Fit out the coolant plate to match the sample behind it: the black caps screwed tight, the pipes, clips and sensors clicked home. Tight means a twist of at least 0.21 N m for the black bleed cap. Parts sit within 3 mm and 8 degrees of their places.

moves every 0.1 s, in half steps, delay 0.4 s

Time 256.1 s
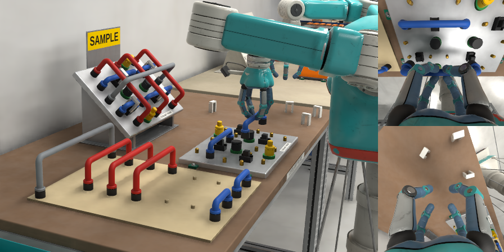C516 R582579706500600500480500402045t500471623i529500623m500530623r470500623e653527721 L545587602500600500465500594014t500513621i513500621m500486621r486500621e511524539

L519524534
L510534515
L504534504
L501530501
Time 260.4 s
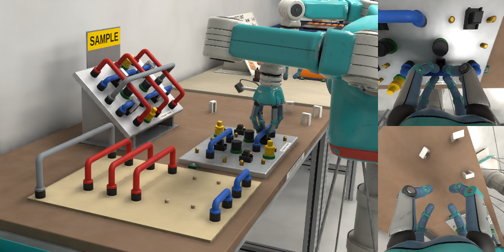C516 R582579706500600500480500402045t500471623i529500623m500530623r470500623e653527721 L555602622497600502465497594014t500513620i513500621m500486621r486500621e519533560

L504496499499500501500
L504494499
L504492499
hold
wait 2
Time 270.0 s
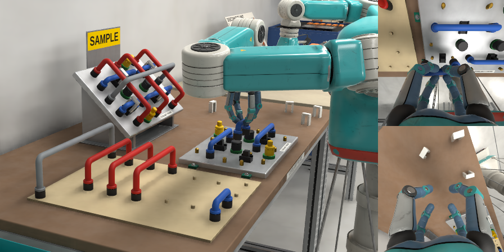C516 R582579706500600500480500402045t500471623i529500623m500530623r470500623e653527721 L534585587501600500464500593013t500512622i514500622m500486622r486500623e507543517

L507496595
L506496591
L506498585
L506498580
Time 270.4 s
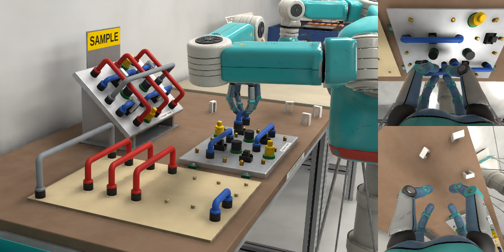C516 R582579706500600500480500402045t500471623i529500623m500530623r470500623e653527721 L537585611500600500464500593013t500512622i514500622m500486622r486500623e512542544

L508496576t500482489i473499481m499528480r530499478
L507504568
L505514560
L503526540500500503500
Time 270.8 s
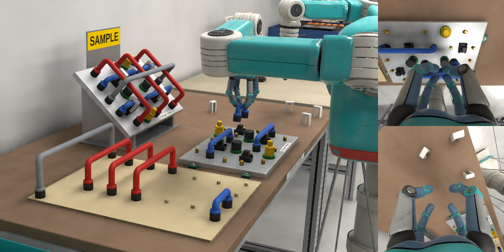C516 R582579706500600500480500402045t500471623i529500623m500530623r470500623e653527721 L538586628500600500464500593013t500512622i514500622m500486622r486500623e517540557

L503534519
L502536506i473499481m499528480r530499478
L501530501i473499481m499528480r530499478
L503520500i473499481m499528480r530499478
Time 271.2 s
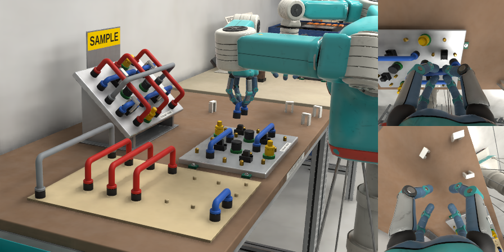C516 R582579706500600500480500402045t500471623i529500623m500530623r470500623e653527721 L539589642500600499464500593013t500512622i514500622m500486622r486500623e528540571

L503510497i473499481m499528481r530499478
L503502497i473499481m499528481r530499478
L501498499t500483490i473499481m499528481r530499478
Li473499481m499528481r530499478
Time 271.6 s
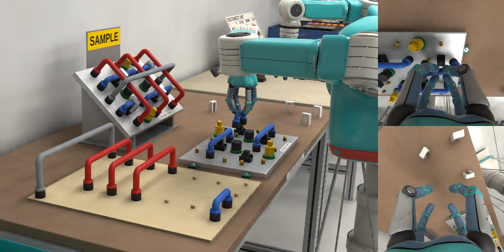C516 R582579706500600500480500402045t500471623i529500623m500530623r470500623e653527721 L539596643499600500464500593013t500512622i514500622m500486622r486500623e529543572

Li474499481m499527481r529499478
Li474499481m499527481r529499478
Li474499482m499527481r529499478
L501496499501500499500i474499482m498527481r529499478
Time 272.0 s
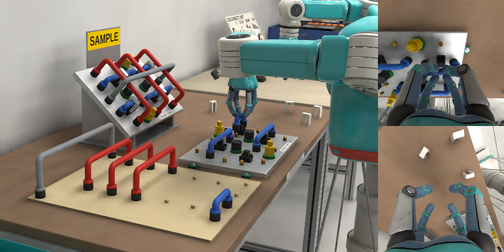C516 R582579706500600500480500402045t500471623i529500623m500530623r470500623e653527721 L540597643499600500464500593013t500512622i514500622m500486622r486500623e529544572

L500496497510502491500i474499482m498527481r529499479
L499496496518502487500i474499482m498527481r529499479
L499498496515500490500i474499482m498527481r529499479
L501502499506500495500t500484491i474499482m498527481r529499479
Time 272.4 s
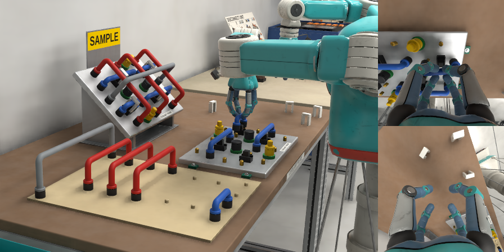C516 R582579706500600500480500402045t500471623i529500623m500530623r470500623e653527721 L540597643499600500464500593013t500512622i514500622m500486622r486500623e529544572

L503504500i474499482m498527481r529499479
L503502500i474499482m498527481r529499479
L501502499i474499482m498527481r529499479
L501502499i474498482m498527481r529499479
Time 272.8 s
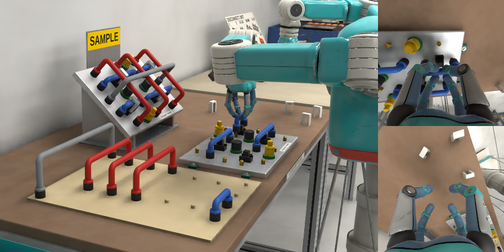C516 R582579706500600500480500402045t500471623i529500623m500530623r470500623e653527721 L539598643507599509465494593013t500512622i514500622m500486622r486500623e525547567

L501502499i475498483m498527482r529498479
L503502500i475498483m498526482r529498479
Li475498483m498526482r529498479
L501498499t500485491i475498483m498526482r528498479
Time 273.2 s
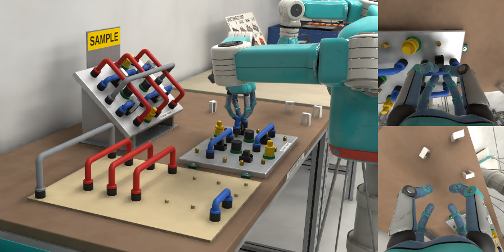C516 R582579706500600500480500402045t500471623i529500623m500530623r470500623e653527721 L540599643507599509465494593013t500512622i514500622m500486622r486500623e525548567

Li475498483m498526482r528498479
Li475498483m498526482r528498479
Li475498483m498526482r528498479
L503498500i475498483m498526482r528498479
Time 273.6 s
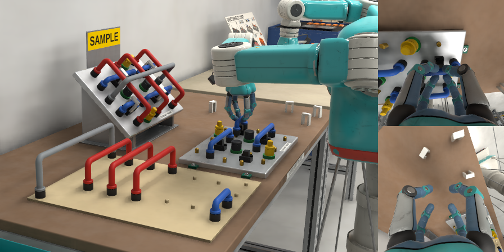C516 R582579706500600500480500402045t500471623i529500623m500530623r470500623e653527721 L540600643507599509465494594013t500512622i514500622m500486622r486500623e525548567

L503500500i475498483m498526482r528498479
L503502500i475498483m498526482r529498479
L503502500i475498483m498526482r529498479
L503502500i475498483m498526482r529498479
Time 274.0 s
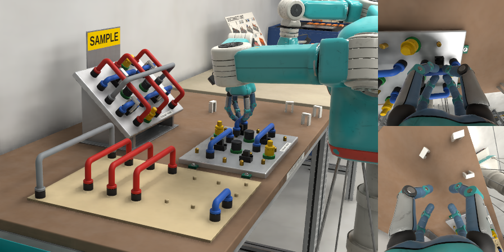C516 R582579706500600500480500402045t500471623i529500623m500530623r470500623e653527721 L540600643507599509465494594013t500512622i514500622m500486622r486500623e525548567

L501502499t499485492i475498483m498526482r529498479
L501502499i475498483m498526482r529498479
L501502499i475498483m498526482r529498479
L501504499i475498483m498526482r528498479
